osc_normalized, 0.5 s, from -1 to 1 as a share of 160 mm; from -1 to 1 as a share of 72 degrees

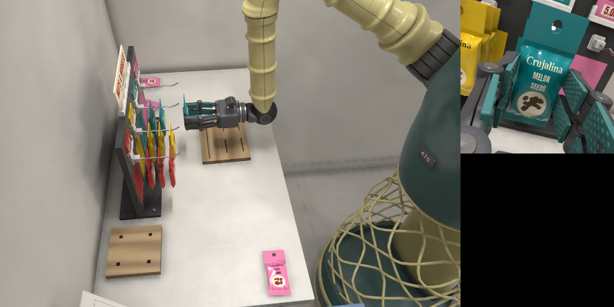R 712 -413 152, 98 -18 0, -18 -98 1, 46. Base. Camera 836 439 951, -19 -63 -75, -96 28 0

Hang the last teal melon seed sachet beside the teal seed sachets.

[0.181, -0.038, -0.060, 0.001, 0.004, 0.001, 0.21, 0.000, 0.000, 0.000]
